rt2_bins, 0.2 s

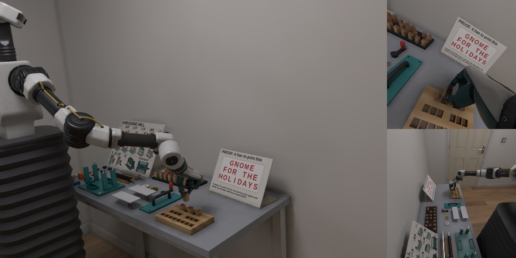R 370 -603 94, -2 21 -98, 100 -3 -2, 5, tips 16 33 124, 16 60 125, 7 45 63, -10 43 56, -22 42 51. Base. Camera -437 -1559 595, 66 72 -20, 72 -68 -8

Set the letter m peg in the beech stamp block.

0 122 122 121 128 126 136 255 128 128 128 128 128 128 128 128 128 128 128 128 128 128 128 128 128 128
